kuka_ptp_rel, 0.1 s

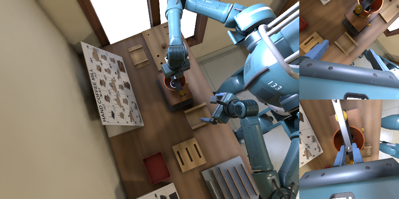R joints 93 49 -80 117 -83 100 -22, 393 -182 216, 0 0 -100, -100 -1 0, 19. L joints 99 37 -83 139 -98 73 -129, 317 17 238, 28 -41 -87, -82 -58 0, 110. Torso joints 379. Base. Camera 576 215 1241, -3 -31 -95, -93 37 -9

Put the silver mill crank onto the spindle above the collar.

R: PTP_REL {A1 -0.23, A2 0.14, A3 -0.13, A4 -0.03, A5 -0.29, A6 -0.19, A7 -0.22}
R: GRIP(9.0)
